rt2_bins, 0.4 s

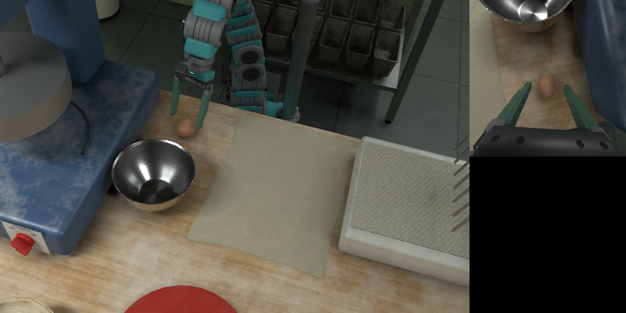R 497 -48 936, 34 -9 -94, -28 -96 -1, 68. Camera 1330 274 1878, -62 -14 -77, -28 96 5

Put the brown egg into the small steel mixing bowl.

0 132 127 106 129 137 128 38
